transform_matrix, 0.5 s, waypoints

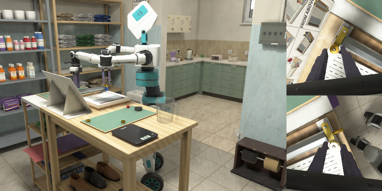R 393 64 119, 0 0 -100, -96 -28 0, 34. L 579 282 121, 0 1 -100, -6 -100 -1, 34. Base. Camera -92 2108 572, 8 -96 -26, -100 -8 1
right matrix: 0.276 -0.961 -0.002 0.393 -0.961 -0.276 0.005 0.064 -0.005 0.001 -1.000 0.119; gripper: 0.034
left matrix: 0.998 -0.064 0.003 0.579 -0.064 -0.998 0.006 0.282 0.002 -0.006 -1.000 0.121; gripper: 0.034
base: 0.000 0.000 0.000

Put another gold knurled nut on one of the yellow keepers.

right matrix: 0.522 -0.853 -0.002 0.389 -0.853 -0.522 0.006 0.031 -0.006 -0.001 -1.000 0.142
left matrix: 0.981 0.193 0.001 0.520 0.193 -0.981 0.007 0.341 0.002 -0.007 -1.000 0.156
base: 0.000 0.000 0.001
